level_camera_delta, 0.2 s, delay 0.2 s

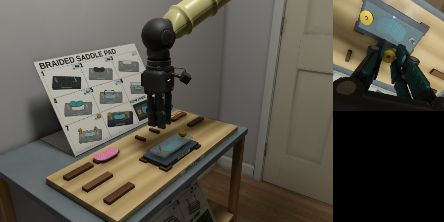R -21 339 777, 0 100 1, -46 1 -89, 21. Camera 460, 0 37 93, 100 0 0

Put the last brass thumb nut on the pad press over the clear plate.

R494501446499416499479
